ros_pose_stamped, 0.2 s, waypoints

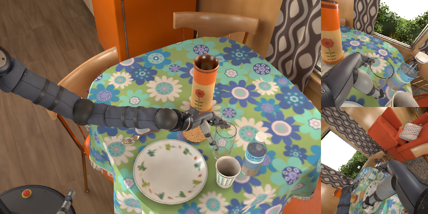R 523 -55 263, 22 97 -11, 97 -22 -7, 96, tips 15 -12 123, 21 106 124, 4 106 125, -13 107 122, -28 104 102. L 788 375 115, 77 -13 -62, -17 -98 0, 92, tips 15 7 124, 21 -100 125, 4 -100 125, -12 -101 122, -28 -101 104. Camera 809 -353 1045, -21 63 -75, 95 31 -1
right_pose: {position: {x: 0.5230, y: -0.0554, z: 0.2634}, orientation: {x: -0.597, y: -0.445, z: -0.506, w: 0.436}}
right_gripper: {position: 0.0960}
right_thumb: {thumb_x: 0.0149, thumb_y: -0.0120, thumb_z: 0.1231}
right_index: {index_x: 0.0211, index_y: 0.1056, index_z: 0.1242}
right_middle: {middle_x: 0.0039, middle_y: 0.1063, middle_z: 0.1253}
right_ring: {ring_x: -0.0126, ring_y: 0.1067, ring_z: 0.1216}
right_little: {little_x: -0.0281, little_y: 0.1043, little_z: 0.1022}
left_pose: {position: {x: 0.7881, y: 0.3748, z: 0.1150}, orientation: {x: 0.898, y: -0.079, z: 0.432, w: 0.037}}
left_gripper: {position: 0.0924}
left_thumb: {thumb_x: 0.0153, thumb_y: 0.0071, thumb_z: 0.1241}
left_index: {index_x: 0.0210, index_y: -0.1002, index_z: 0.1252}
left_middle: {middle_x: 0.0040, middle_y: -0.1004, middle_z: 0.1253}
left_ring: {ring_x: -0.0125, ring_y: -0.1012, ring_z: 0.1216}
left_little: {little_x: -0.0281, little_y: -0.1006, little_z: 0.1042}

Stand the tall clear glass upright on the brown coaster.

right_pose: {position: {x: 0.5228, y: -0.0557, z: 0.2637}, orientation: {x: -0.597, y: -0.445, z: -0.506, w: 0.436}}
left_pose: {position: {x: 0.7888, y: 0.3739, z: 0.1135}, orientation: {x: 0.898, y: -0.079, z: 0.432, w: 0.037}}
left_gripper: {position: 0.0921}
left_thumb: {thumb_x: 0.0152, thumb_y: 0.0066, thumb_z: 0.1239}
left_index: {index_x: 0.0211, index_y: -0.0994, index_z: 0.1257}
left_middle: {middle_x: 0.0040, middle_y: -0.1002, middle_z: 0.1253}
left_ring: {ring_x: -0.0125, ring_y: -0.1010, ring_z: 0.1216}
left_little: {little_x: -0.0282, little_y: -0.1014, little_z: 0.1042}
